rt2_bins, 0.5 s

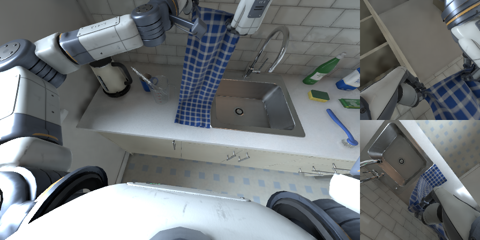R 593 -130 1362, 89 13 -44, -44 -8 -90, 0, tips 14 39 125, 22 50 125, 3 48 126, -13 47 122, -27 49 109. L 596 24 1398, 79 -26 -55, -53 17 -83, 0, tips 17 -36 124, 23 -49 125, 4 -47 126, -13 -47 122, -28 -49 109. Head 7 61. Camera 104 8 1549, 47 6 -88, 12 -99 0

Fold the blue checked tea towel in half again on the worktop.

0 165 133 85 133 100 123 255 128 128 128 128 128 128 128 128 128 128 128 128 128 128 128 161 132 83 120 101 129 255 128 128 128 128 128 128 128 128 128 128 128 128 128 128 128 128 128
